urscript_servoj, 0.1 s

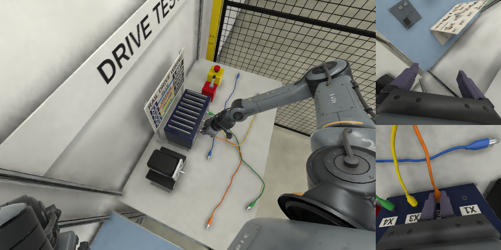R joints 52 74 -103 104 -17 -19 83, 399 -379 65, 39 15 -91, -36 93 0, 15. L joints 149 17 -126 134 -73 43 151, 308 216 476, -10 45 -89, 53 77 34, 94. Torso joints 624. Base. Head -46 63. Camera 203 -46 877, 32 -33 -89, -72 -70 0
servoj([0.9117, 1.2831, -1.7901, 1.8200, -0.2993, -0.3358, 1.4417]) # right
rq_move(215) # right
servoj([2.6045, 0.3013, -2.1981, 2.3384, -1.2824, 0.7590, 2.6418]) # left
rq_move(0) # left
set_torso([0.624])
set_base([0.000, 0.000, 0.0000])
set_head([-0.7988, 1.0995])

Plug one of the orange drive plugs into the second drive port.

servoj([0.9185, 1.2622, -1.7802, 1.8043, -0.3065, -0.3354, 1.4506]) # right
rq_move(255) # right
servoj([2.6064, 0.3013, -2.2016, 2.3347, -1.2850, 0.7580, 2.6352]) # left
set_base([0.000, 0.000, 0.0003])
set_head([-0.7974, 1.0999])
